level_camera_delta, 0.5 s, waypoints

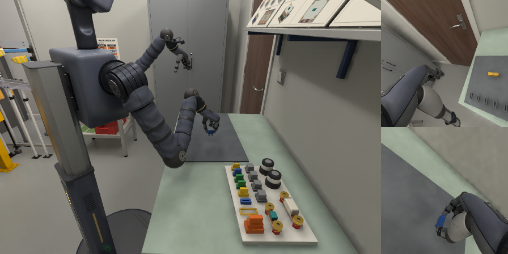R 110 484 912, 0 100 1, 100 0 1, 14, tips 15 26 124, 15 65 125, 7 45 62, -10 42 56, -22 41 51. L -48 233 1249, 0 100 0, -69 0 -73, 96, tips 15 12 123, 21 -106 124, 4 -106 125, -13 -107 122, -28 -104 102. Base. Camera 572, 0 45 89, 100 0 0

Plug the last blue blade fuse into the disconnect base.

R571494318500501500486t502517496i502485496m500500500r500500500l501499501 L500500500500500500500 B500500500
